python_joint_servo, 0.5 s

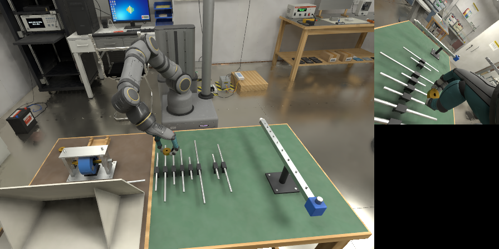R joints 57 36 51 83 11 69 -88, 503 -64 147, 0 0 -100, 33 94 0, 21, tips 13 22 104, 18 55 105, 4 56 105. Torso joints 487. Base. Camera 1023 -28 637, -80 5 -60, 8 100 -2
arm.servo_j([1.002, 0.622, 0.888, 1.449, 0.186, 1.197, -1.529])
arm.gripper.move(0.021)
arm.move_thumb(0.013, 0.022, 0.104)
arm.move_index(0.018, 0.055, 0.105)
arm.move_middle(0.004, 0.056, 0.105)
torso.move(0.487)
base.move(0.000, 0.000, 0.000)

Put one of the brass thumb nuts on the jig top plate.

arm.servo_j([1.004, 0.623, 0.887, 1.448, 0.187, 1.198, -1.531])
arm.gripper.move(0.006)
arm.move_thumb(0.014, 0.033, 0.101)
arm.move_index(0.018, 0.048, 0.103)
arm.move_middle(0.004, 0.050, 0.103)
base.move(0.000, -0.053, 0.000)
